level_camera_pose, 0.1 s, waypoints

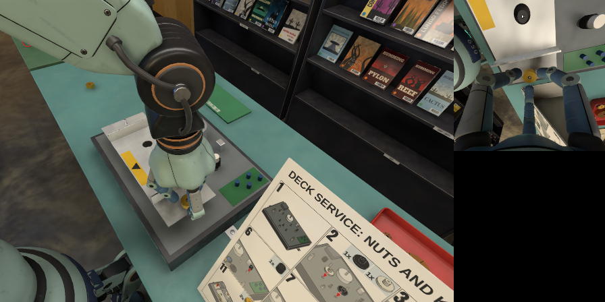R -47 379 222, 0 100 0, 100 0 -6, 31, tips 0 -23 146, 20 11 146, -21 12 146. Base. Camera 1295, 5 75 66, 100 -6 0
R488595305500600500600500494031t500500500i500500500m500500500 B500500500

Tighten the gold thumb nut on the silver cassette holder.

R488595306500600500591500542030t500501500m501500500
